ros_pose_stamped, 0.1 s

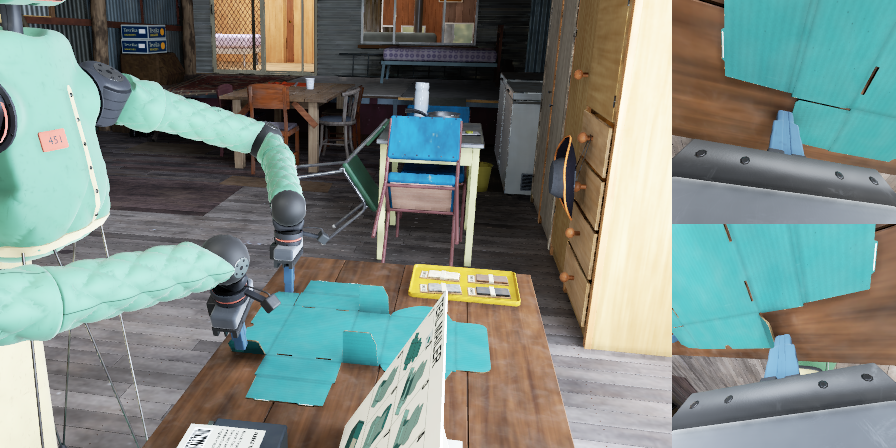R 590 -142 57, -2 33 -94, 4 -94 -33, 0. L 570 233 12, 0 1 -100, 5 -100 -1, 0. Base. Camera 1017 -1161 646, -22 93 -30, 97 23 1
right_pose: {position: {x: 0.5903, y: -0.1418, z: 0.0567}, orientation: {x: -0.985, y: -0.022, z: 0.005, w: 0.169}}
right_gripper: {position: 0.0000}
left_pose: {position: {x: 0.5698, y: 0.2329, z: 0.0120}, orientation: {x: -1.000, y: -0.025, z: 0.001, w: 0.004}}
left_gripper: {position: 0.0000}
base: {forward: 0.0000, left: 0.0000, turn_left: 0.000}

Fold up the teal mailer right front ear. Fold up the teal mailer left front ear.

right_pose: {position: {x: 0.5886, y: -0.1011, z: 0.0644}, orientation: {x: -0.981, y: -0.022, z: 0.005, w: 0.192}}
left_pose: {position: {x: 0.5700, y: 0.2316, z: 0.0097}, orientation: {x: -1.000, y: -0.025, z: 0.001, w: 0.000}}
base: {forward: 0.0000, left: 0.0001, turn_left: 0.001}
